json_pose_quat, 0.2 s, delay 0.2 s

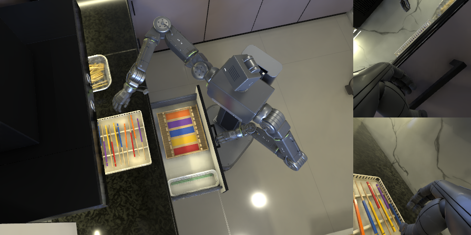R 465 -423 403, 33 1 -94, 94 -7 33, 26, tips 12 21 104, 18 59 105, 3 60 105, -10 59 102, -23 61 92. L 180 42 96, 44 -32 -84, -67 50 -54, 37, tips 13 -13 104, 17 -62 105, 4 -63 105, -10 -63 102, -23 -67 91. Base. Camera 696 162 1847, -24 -22 -94, -64 77 -1
{"right": {"position": [0.465, -0.423, 0.403], "rotation": [0.110, 0.719, 0.674, 0.124], "gripper": 0.026, "thumb": [0.012, 0.021, 0.104], "index": [0.018, 0.059, 0.105], "middle": [0.003, 0.060, 0.105], "ring": [-0.010, 0.059, 0.102], "little": [-0.023, 0.061, 0.092]}, "left": {"position": [0.180, 0.042, 0.096], "rotation": [0.131, -0.430, 0.857, -0.252], "gripper": 0.037, "thumb": [0.013, -0.013, 0.104], "index": [0.017, -0.062, 0.105], "middle": [0.004, -0.063, 0.105], "ring": [-0.010, -0.063, 0.102], "little": [-0.023, -0.067, 0.091]}, "base": [0.000, 0.000, 0.000]}

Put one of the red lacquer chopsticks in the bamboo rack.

{"right": {"position": [0.525, -0.379, 0.332], "rotation": [0.048, 0.818, 0.572, 0.041], "gripper": 0.012, "thumb": [0.013, 0.023, 0.104], "index": [0.018, 0.055, 0.105], "middle": [0.003, 0.057, 0.105], "ring": [-0.010, 0.058, 0.102], "little": [-0.023, 0.059, 0.092]}, "left": {"position": [0.166, 0.144, 0.128], "rotation": [0.124, -0.354, 0.896, -0.236], "gripper": 0.036, "thumb": [0.013, -0.014, 0.104], "index": [0.018, -0.063, 0.105], "ring": [-0.010, -0.064, 0.102]}}
